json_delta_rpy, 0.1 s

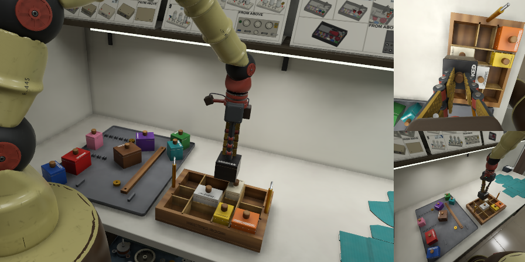R 642 -39 1049, 0 1 -100, -82 -57 0, 19. Base. Camera -55 -549 1545, 65 61 -45, 71 -70 6

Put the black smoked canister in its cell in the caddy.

{"arm": {"position": {"x": 7.0, "y": -19.9, "z": 0.0}, "rotation": {"roll": 0.0, "pitch": 0.0, "yaw": -0.6}, "grip": 0.00}}
